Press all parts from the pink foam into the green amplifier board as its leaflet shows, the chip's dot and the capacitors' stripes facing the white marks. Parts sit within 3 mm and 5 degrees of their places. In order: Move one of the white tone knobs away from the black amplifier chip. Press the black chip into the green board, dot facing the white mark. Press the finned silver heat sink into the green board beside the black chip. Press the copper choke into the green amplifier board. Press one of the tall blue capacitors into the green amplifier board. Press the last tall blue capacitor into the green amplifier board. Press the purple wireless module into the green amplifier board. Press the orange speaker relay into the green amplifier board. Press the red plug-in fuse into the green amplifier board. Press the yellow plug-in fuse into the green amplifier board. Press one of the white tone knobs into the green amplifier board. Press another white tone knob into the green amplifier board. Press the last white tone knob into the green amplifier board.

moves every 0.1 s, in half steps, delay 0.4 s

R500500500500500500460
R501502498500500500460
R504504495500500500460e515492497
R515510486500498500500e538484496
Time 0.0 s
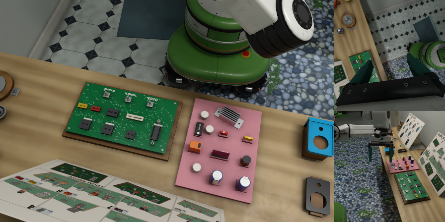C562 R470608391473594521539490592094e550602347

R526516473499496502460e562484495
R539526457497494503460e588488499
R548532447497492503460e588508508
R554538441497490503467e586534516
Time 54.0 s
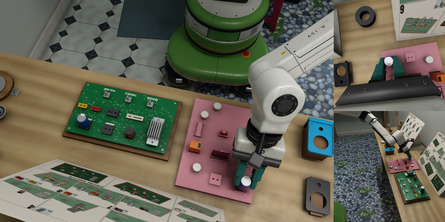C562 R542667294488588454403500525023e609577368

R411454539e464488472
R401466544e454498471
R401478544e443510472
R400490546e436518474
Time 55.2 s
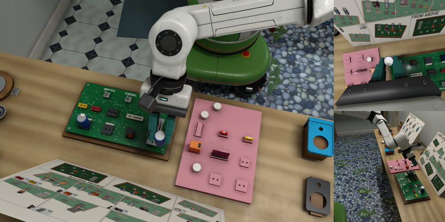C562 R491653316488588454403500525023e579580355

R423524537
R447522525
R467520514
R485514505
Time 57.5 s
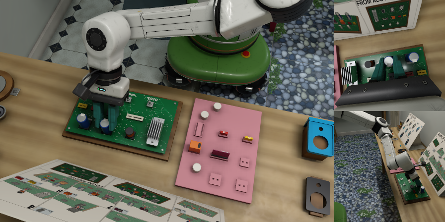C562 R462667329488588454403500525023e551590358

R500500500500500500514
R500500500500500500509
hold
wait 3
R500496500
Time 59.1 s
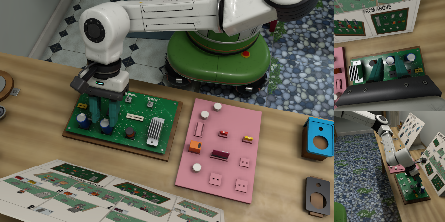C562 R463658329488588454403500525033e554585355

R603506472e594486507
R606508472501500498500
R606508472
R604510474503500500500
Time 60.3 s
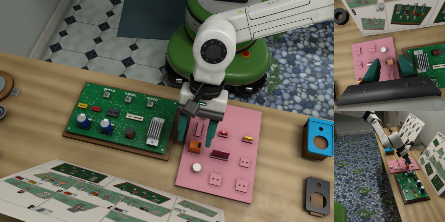C562 R520660314489589456403500525052e604576365

hold
R500502500
hold
hold
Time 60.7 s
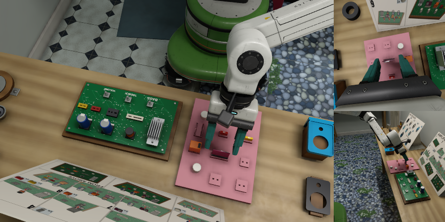C562 R531662311489589456403500525052e610576368

hold
R499506502
R499516502501500498500
R497524500
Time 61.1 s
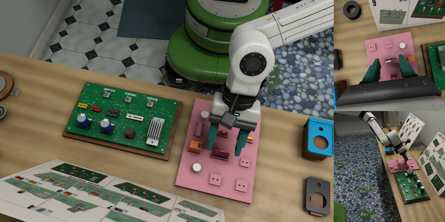C562 R532662311489589456403500525052e610576368

R498528499
R500528500
R502524501e494510500
R500518503
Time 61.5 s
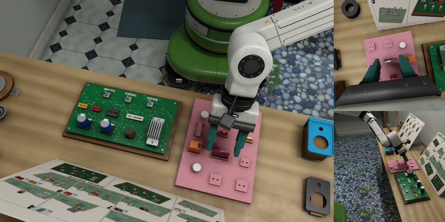C562 R531665311489590457403500525052e609578368

R500510500
hold
R500502500
R500500500500500500460
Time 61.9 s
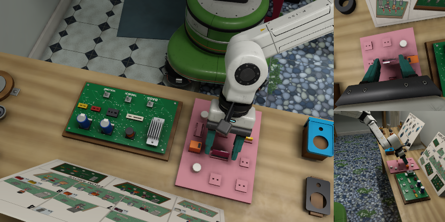C562 R531670311490590457403501525052e607580368

R500500500500500500460
R500498500500500500460
R500498500500500500460
R500498500500500500460
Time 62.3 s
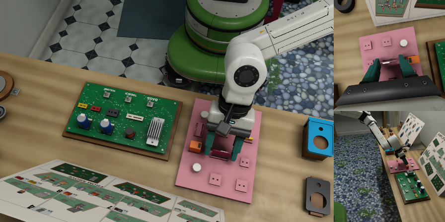C562 R531671311489590457403500525052e607581369

R500500500
R500498500
R500492500
R499484502
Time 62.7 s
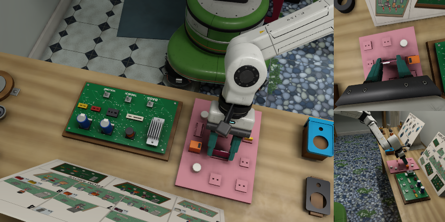C562 R531671311489590457403500525039e607581369

R496472502
R490460505
R475452513
R456448523e486476480
R437450530e471480472
R426456537
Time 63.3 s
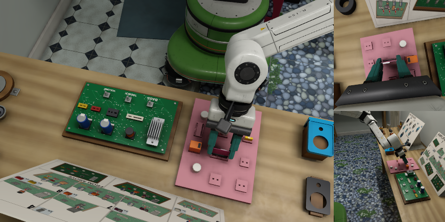C562 R531667311489590457403500525039e608578368

R422466538
R421478540
R418492540e439518476
R418504540e432522478
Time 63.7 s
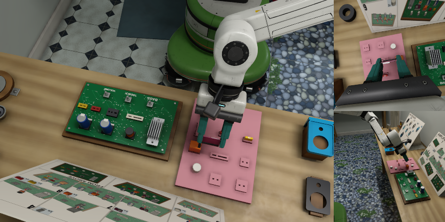C562 R521657316489590457403500525039e603575363

R419512539e428526483
R421516540e428530488
R424522540e427532493
R428526538e430532498
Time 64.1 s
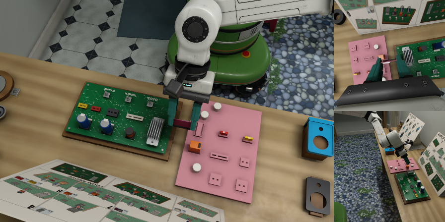C562 R504653325489590457403500525039e590578358

R440526530e441526502
R455524522
R474522512
R486520507
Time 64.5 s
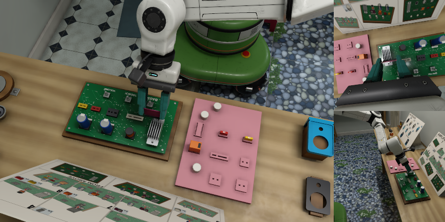C562 R487657333490590457403501525039e574585356

R497514503
R500508503
hold
hold
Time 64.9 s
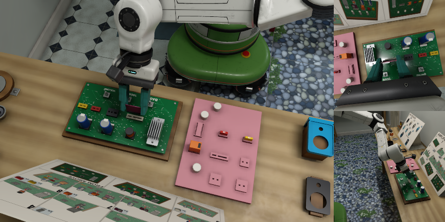C562 R479662336490590457403501525039e567589357

R500500500
hold
hold
hold
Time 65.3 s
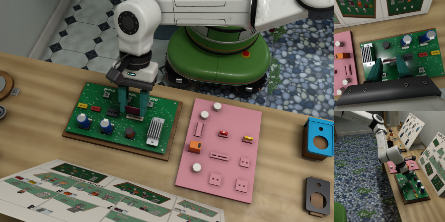C562 R479664337489590457403500525039e567589357

R500502497
R500506497500500503500
R500510500
R500510500
R500510500
R500510500
R500510500
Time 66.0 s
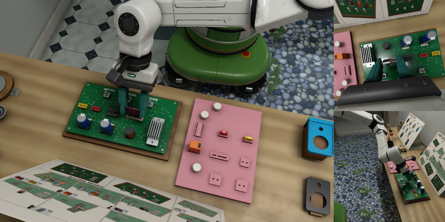C562 R479665337489590457403499525039e568590358

R500512500
R502516501
R500518500
R500516500
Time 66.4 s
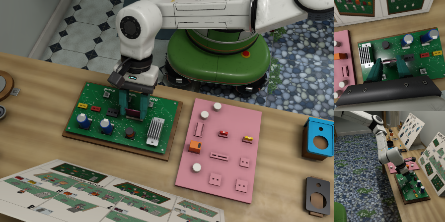C562 R479667337488590457403499525039e568591358

hold
hold
R500506500
R500500500501500498514
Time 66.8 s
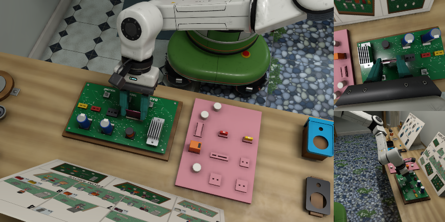C562 R479668337488589457403499525039e567592359

R500500500501500498509
hold
hold
R499496502
R500486500
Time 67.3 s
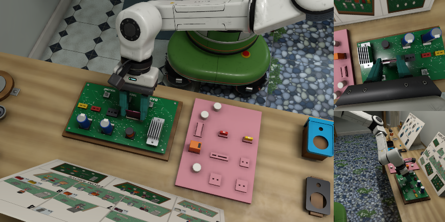C562 R479668337489590457403500525039e567592359

R500474500
R502458501
R503448500500500500491e510472485
R513452490e520470486
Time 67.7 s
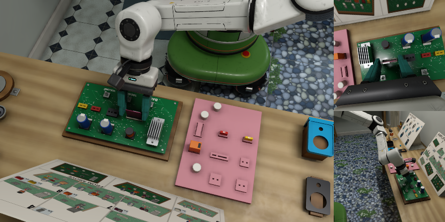C562 R479667337489590457403500525048e567591358

R527466484500500500500e531474492
R549484474e550480501
R566500467e563484507
R578510459e572486512
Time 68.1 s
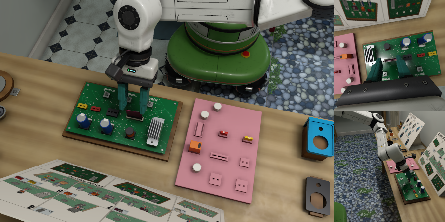C562 R480658336489590457403500525039e570586356

R582514454e574486516
R584518454e571486519
R583520455e565486519
R576520460e557490520
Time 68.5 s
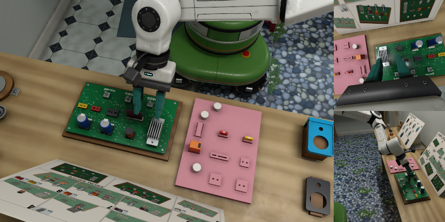C562 R493657329489590457403500525039e582583357

R565520464e547492519
R546518474e531494513
R529516485
R512512495
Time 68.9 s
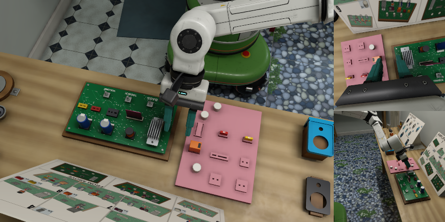C562 R510661320489590457403500525039e595580361

R504508498
R500502500499500502500
hold
hold
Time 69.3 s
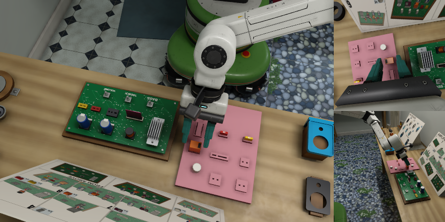C562 R517664316489590457403500525039e599580363

hold
R499510502
R499522502500500497500
R499530502
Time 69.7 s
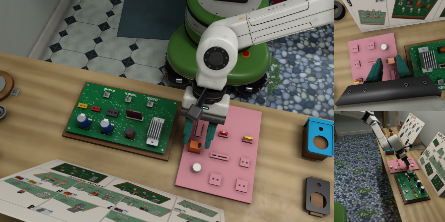C562 R517665316488589457403499525039e600580364

R499530502
R500524500
R500516500
R502508501
hold
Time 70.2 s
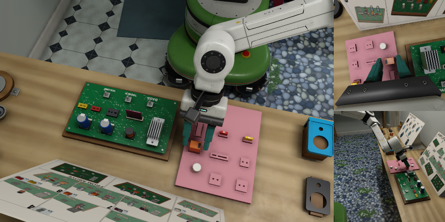C562 R517669316489589457403501525039e598584364

R500500500
R500500500500500500461
hold
R500498500
